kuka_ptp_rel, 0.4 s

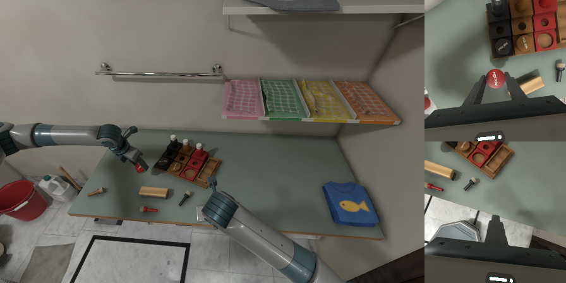R joints 50 49 -58 140 54 -95 52, 487 -190 148, 34 16 -93, 42 -91 0, 0. L joints 77 48 -92 111 65 -76 62, 613 242 102, 25 -2 -97, -9 -100 0, 54. Torso joints 720. Base. Camera 194 -301 834, 66 26 -71, 35 -94 -3

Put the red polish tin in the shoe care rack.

R: PTP_REL {A1 -0.04, A2 0.01, A3 -0.02, A4 0.04, A5 -0.06, A6 0.01, A7 0.02}
L: PTP_REL {A1 -0.11, A2 -9.32, A3 0.87, A4 -5.54, A5 -0.40, A6 -2.30, A7 3.17}
L: GRIP(44.0)
